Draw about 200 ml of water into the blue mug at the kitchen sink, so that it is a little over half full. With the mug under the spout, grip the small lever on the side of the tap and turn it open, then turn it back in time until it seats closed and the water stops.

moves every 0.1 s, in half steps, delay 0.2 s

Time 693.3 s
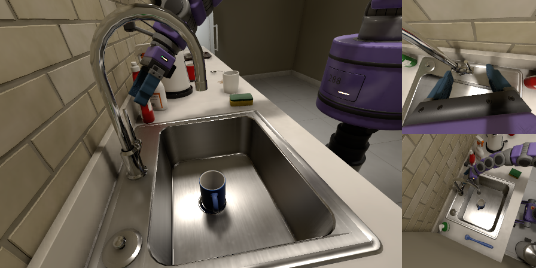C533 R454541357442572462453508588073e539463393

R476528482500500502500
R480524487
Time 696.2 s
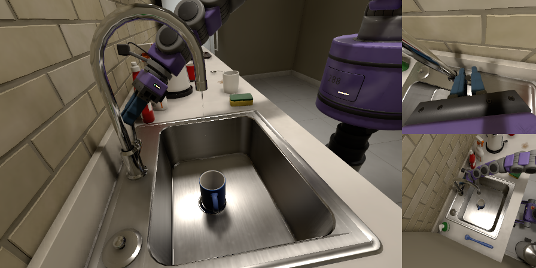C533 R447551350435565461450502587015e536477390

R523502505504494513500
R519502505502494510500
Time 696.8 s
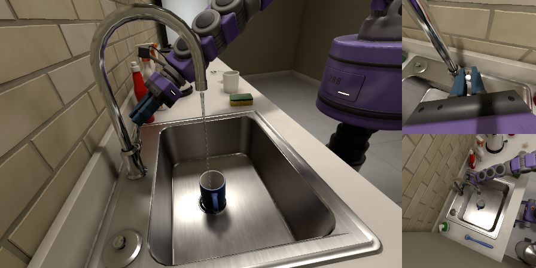C533 R453553351428557460446491584015e544483397

hold
hold
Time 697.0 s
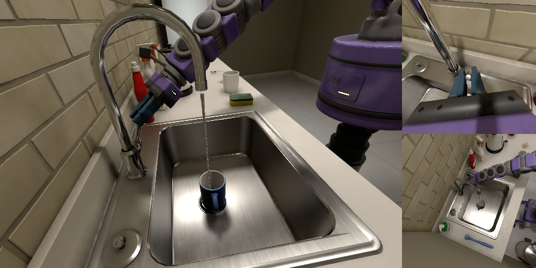C533 R453553351428558460446491584015e544483397

hold
hold
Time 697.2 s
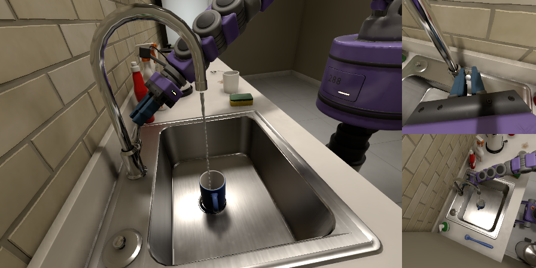C533 R453553351428558460446491584015e544483397

hold
hold
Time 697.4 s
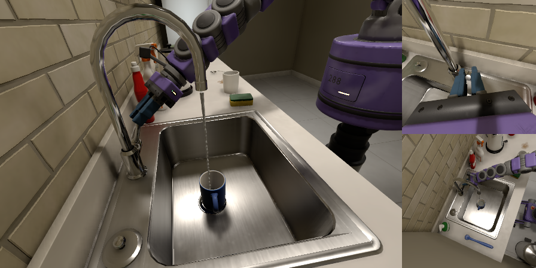C533 R453553351429558460446491584015e544483397

hold
hold
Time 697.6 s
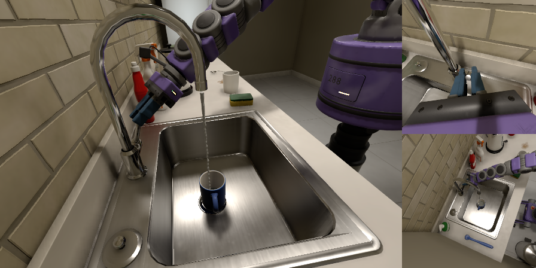C533 R453553351429558460446491584015e544483397

hold
hold
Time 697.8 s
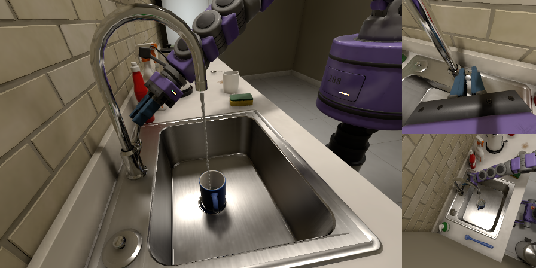C533 R453553351429558460446491584015e544483397

hold
hold
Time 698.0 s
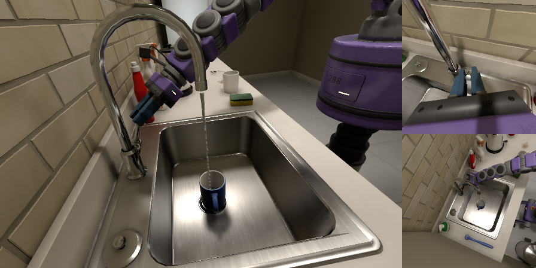C533 R453553351429558460446491584015e544483397

hold
hold
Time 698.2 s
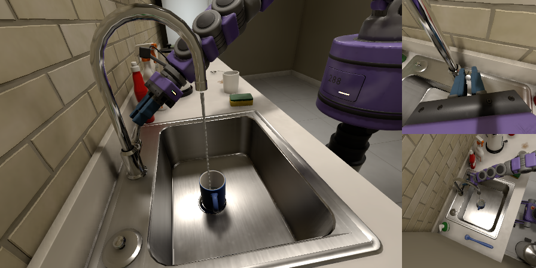C533 R453553351429558460446491584015e544483397

hold
hold
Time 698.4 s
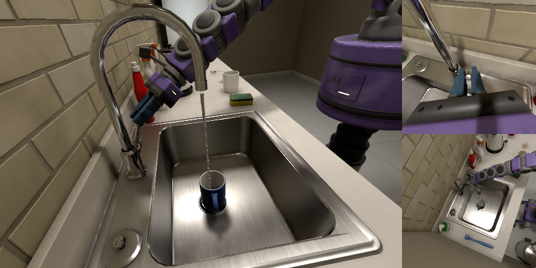C533 R453553351429558460446491584015e544483397

hold
hold
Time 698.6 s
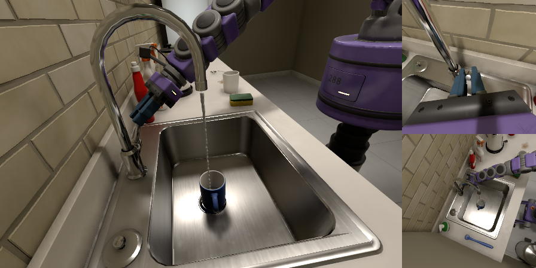C533 R453553351429558460446491584015e544483397

hold
hold
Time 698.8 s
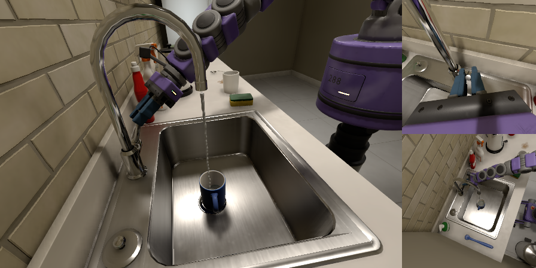C533 R453553351429558460446491584015e544483397

R504498503500500500500
hold
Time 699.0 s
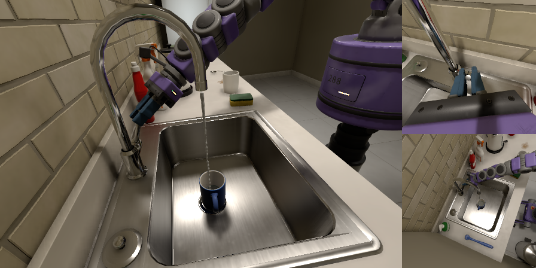C533 R453553351429558460446491584015e544483397

hold
hold
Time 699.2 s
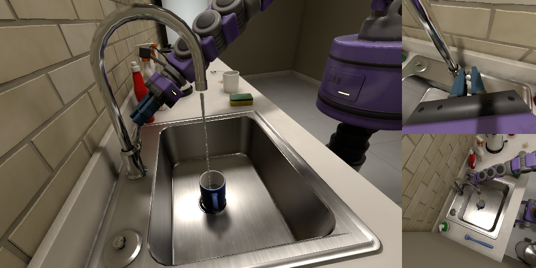C533 R453553351429558460446491584015e544483397

hold
hold
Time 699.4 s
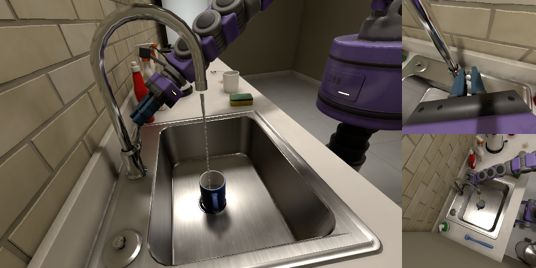C533 R453553351429558460446491584015e544483397

hold
hold
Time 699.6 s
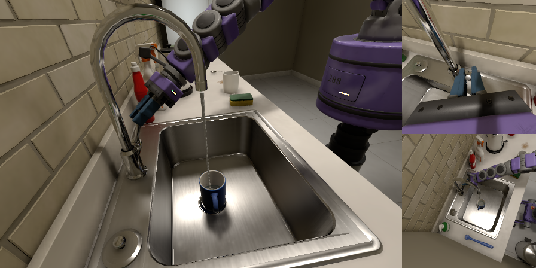C533 R453553351429558460446491584015e544483397

hold
hold
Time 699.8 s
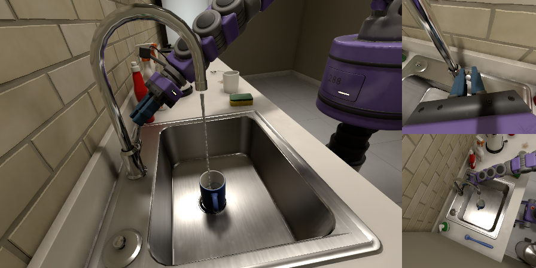C533 R453553351429558460446491584015e544483397

hold
hold
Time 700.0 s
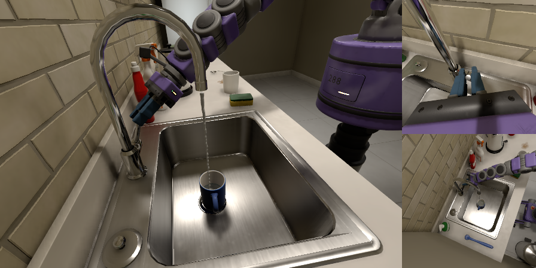C533 R453553351429558460446491584015e544483397

hold
hold
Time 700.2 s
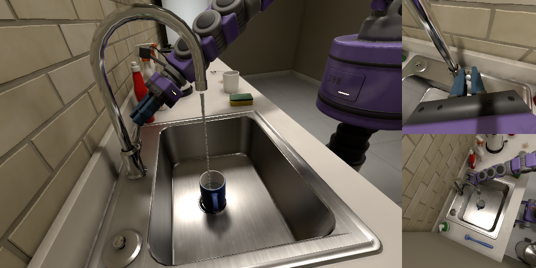C533 R453553351429558460446491584015e544483397

hold
hold
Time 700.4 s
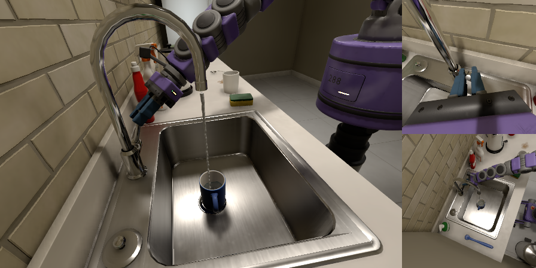C533 R453553351429558460446491584015e544483397

hold
hold
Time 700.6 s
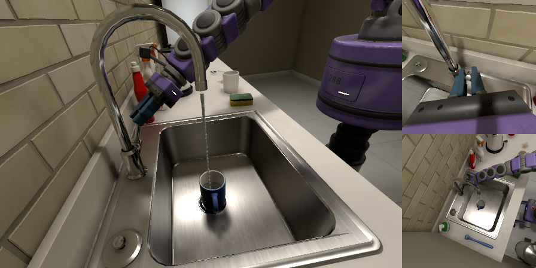C533 R453553351429558460446491584015e544483397

hold
hold
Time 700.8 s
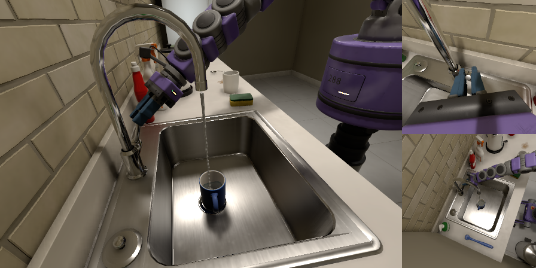C533 R453553351429558460446491584015e544483397

hold
hold
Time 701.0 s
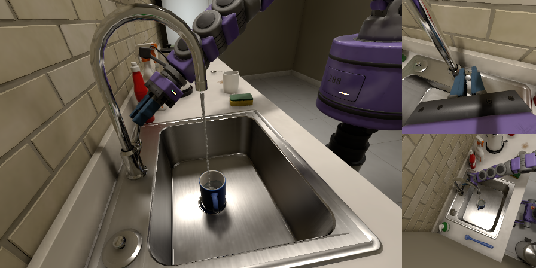C533 R453553351429558460446491584015e544483397

hold
R493496505497502493500
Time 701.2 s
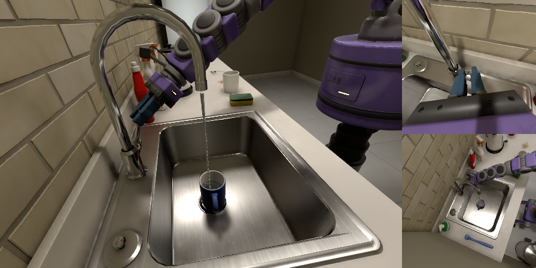C533 R453553351429558460446491584015e544483397

R488494502496504487500
R482490499496506487500
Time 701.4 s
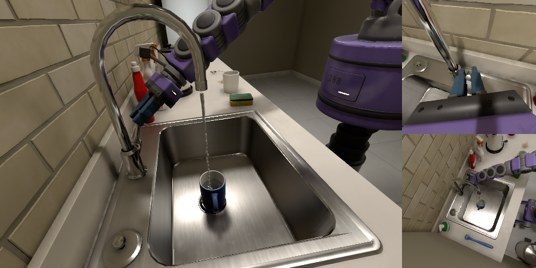C533 R453553351429558460446491584015e544483397

R486494498496506489500
R486492496496504489500
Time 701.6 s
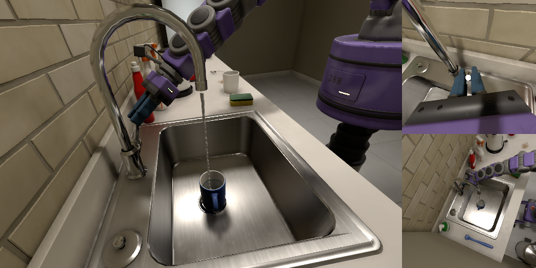C533 R451552350432561460447496584015e541480394

R488492498498504490500
R488494496498504488500
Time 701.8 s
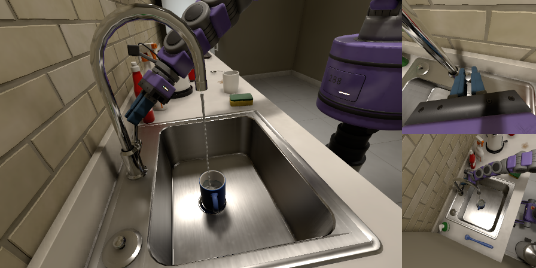C533 R449552350434564460448500585015e537477391

R484496496496506483500
R478496501498508486500
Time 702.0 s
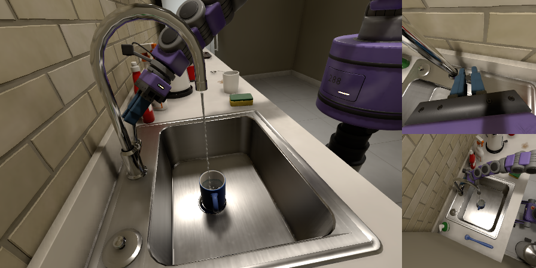C533 R448551350436566460449503586015e537476390

R480498501501506492500
R486498502501504496500
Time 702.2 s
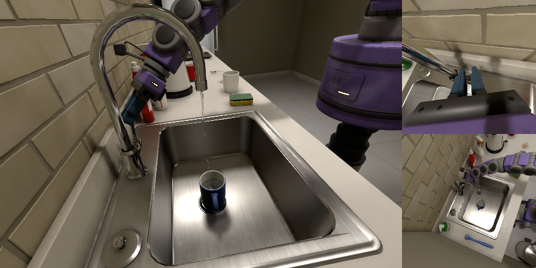C533 R446551350441570460451507587015e535478389

hold
hold
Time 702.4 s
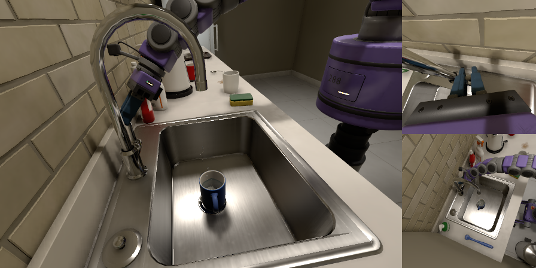C533 R445551350442572461452509587015e534481387

hold
R498498502500500500540
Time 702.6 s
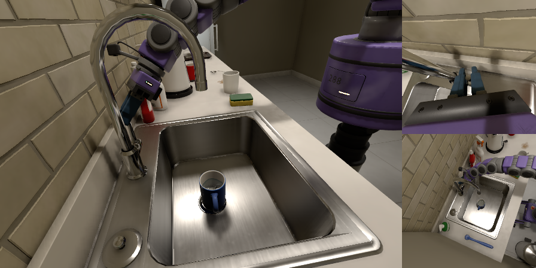C533 R445551350442572461453509588015e534481387

R500498502500500500540
R504500503500500498540
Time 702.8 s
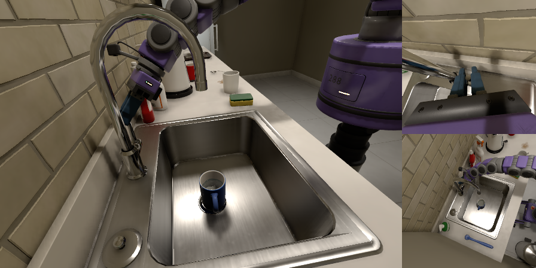C533 R445551350442571462453509588015e534481387

R508494503500500500539
R513486508
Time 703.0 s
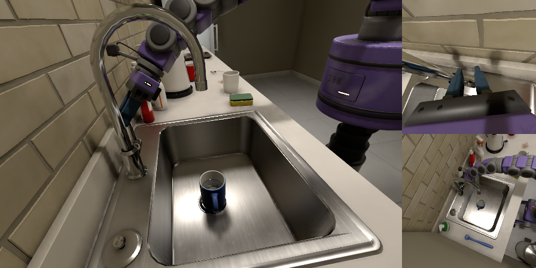C533 R444552350442572462453509588032e534481387

R518476513
R529460520
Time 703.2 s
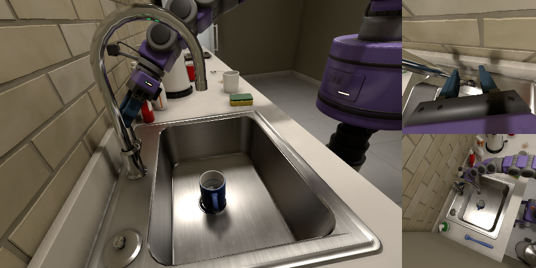C533 R445551350442572462453509588050e534480387

R542452528
R548444533
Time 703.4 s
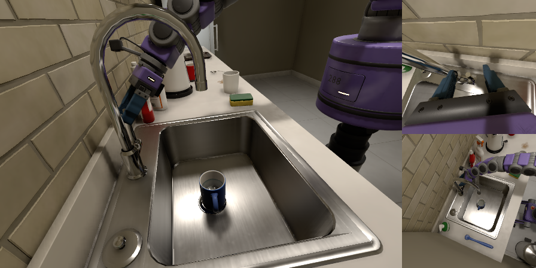C533 R447548351441571462453508588066e535476388

R549444538
R551442540
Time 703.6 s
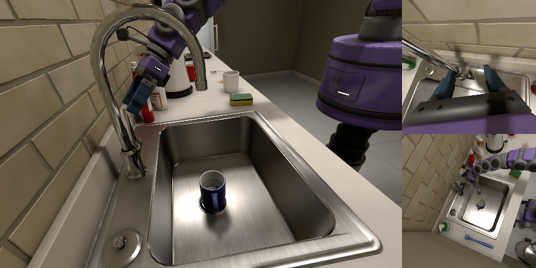C533 R453542356441571462453508588066e540464392

R552442542
R551450540
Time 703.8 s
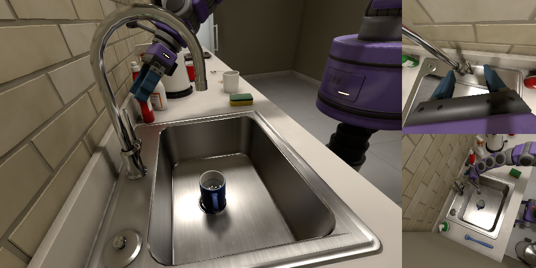C533 R457537359441571462453508588066e541460394

R541456536
R528468526
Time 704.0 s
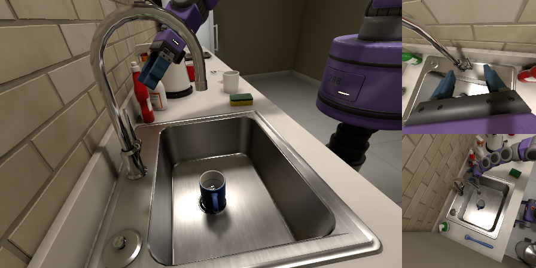C533 R462531363441571461453508588066e546453398

R517478519
R509492509
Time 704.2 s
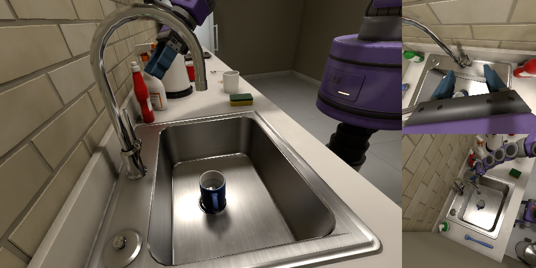C533 R466527366441571461453509588066e549447403

R503496505
hold
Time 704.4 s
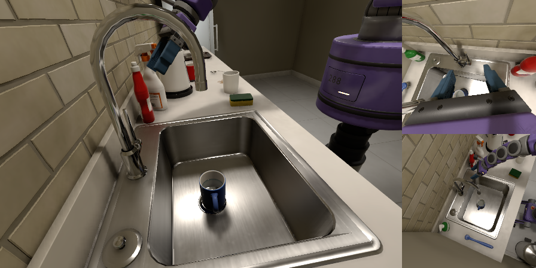C533 R468526368441571462453509588066e551444404

hold
hold
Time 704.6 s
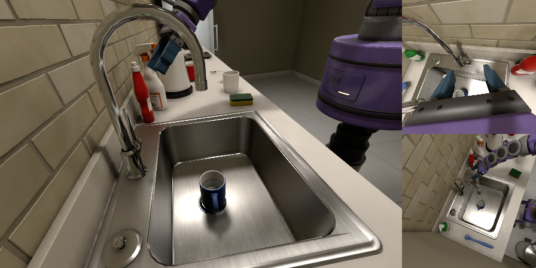C533 R468526368442571462453509588066e551444405

hold
hold
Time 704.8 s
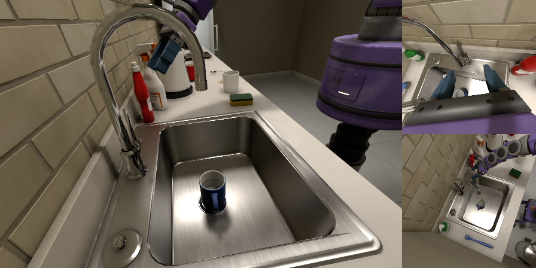C533 R468526368442572462453509588066e551444405

hold
hold
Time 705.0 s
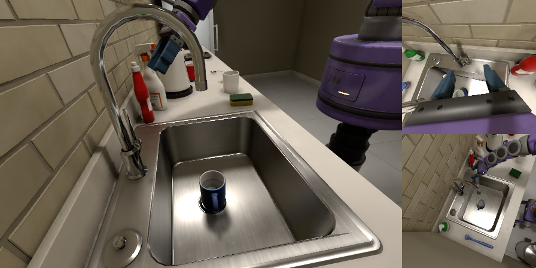C533 R468526368442572462453509588066e551444404

hold
hold
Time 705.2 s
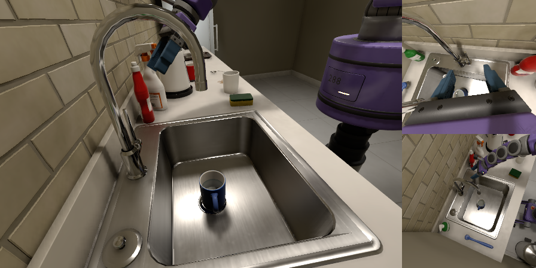C533 R468526368442572462453509588066e551444404

hold
hold
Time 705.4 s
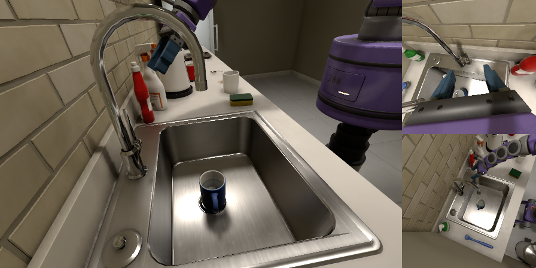C533 R468526368442572462453509588066e551444404

hold
hold
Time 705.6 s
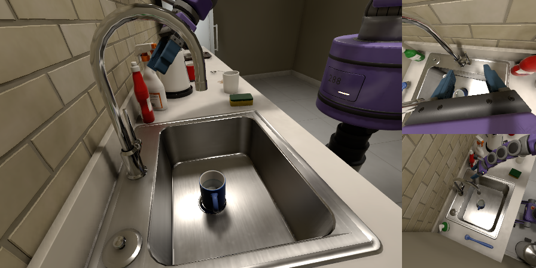C533 R468526368442572462453509588066e551444404

hold
hold
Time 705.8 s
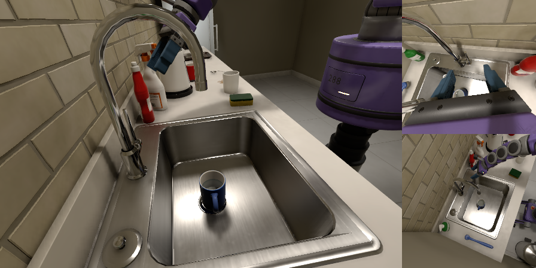C533 R468526368442572462453509588066e551444404

done
